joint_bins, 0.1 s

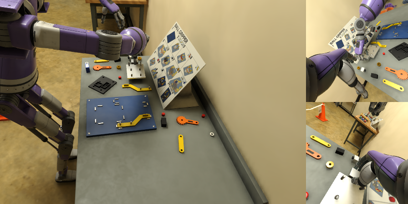R joints 102 9 -105 67 112 -40 -40, 513 113 902, 0 -1 -100, 7 100 -1, 24, tips 15 28 124, 24 67 126, 6 67 125, -10 43 56. L joints 113 87 -90 132 83 -55 13, 395 245 1058, 0 0 -100, -82 57 0, 96, tips 15 12 123, 21 -106 124, 4 -106 125, -13 -107 122. Torso joints 475. Base. Camera 341 -889 1575, 22 68 -70, 97 -21 10

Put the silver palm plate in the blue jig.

127 138 130 138 134 118 109 25 128 128 128 128 128 128 128 128 128 128 128 128 128 128 128 128 128 128 128 255 128 128 128 128 128 128 128 128 128 128 128 128 128 128 128 128
